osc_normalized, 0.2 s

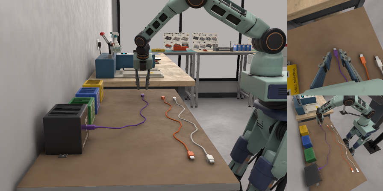R 551 -329 925, -1 -43 -91, -100 1 0, 32. Base. Camera 607 1280 1244, -4 -97 -23, -100 4 0

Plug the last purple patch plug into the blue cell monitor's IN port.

[0.003, 0.004, -0.131, 0.000, 0.000, 0.000, 0.54, 0.000, 0.000, 0.000]
